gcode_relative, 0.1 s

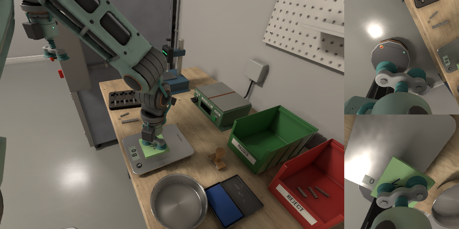R 422 -366 79, 0 0 -100, 0 -100 0, 0. L 457 -46 290, 0 0 -100, 0 -100 0, 40. Camera 84 -516 501, 75 22 -63, 32 -95 5

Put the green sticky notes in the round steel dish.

T1 G91 G1 X-2.1 Y-2.6 Z0.0
